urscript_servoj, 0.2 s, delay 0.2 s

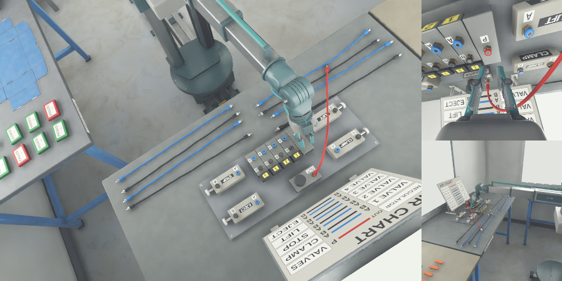R joints -3 92 186 186 -2 -71 14, 964 37 94, 37 -1 -93, 19 98 6, 21. Torso joints 630. Base. Camera 1158 -244 1066, -36 1 -93, 51 84 -19
servoj([-0.0467, 1.6128, 0.186, 0.186, -0.0286, -1.2340, 0.2505])
rq_move(200)
set_torso([0.630])
set_base([0.000, 0.000, 0.0000])

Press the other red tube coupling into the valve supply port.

servoj([-0.0903, 1.6237, 0.188, 0.188, 0.0814, -1.5494, 0.4534])
set_base([0.000, 0.000, -0.0001])
